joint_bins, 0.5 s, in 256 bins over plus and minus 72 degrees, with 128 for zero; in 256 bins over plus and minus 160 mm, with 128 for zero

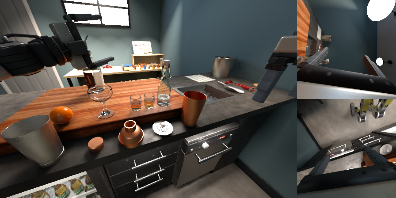R joints 12 116 22 110 -52 111 -151, 279 -373 189, 0 0 -100, 0 100 0, 110. L joints 107 51 -88 105 12 -3 -2, 539 52 308, 58 -79 20, -17 12 98, 110. Torso joints 329. Head -11 29. Camera 129 -18 295, 86 -17 -48, -20 -98 0

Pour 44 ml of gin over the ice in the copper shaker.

128 128 128 128 128 128 128 255 117 130 142 131 164 87 165 255 128 128 128
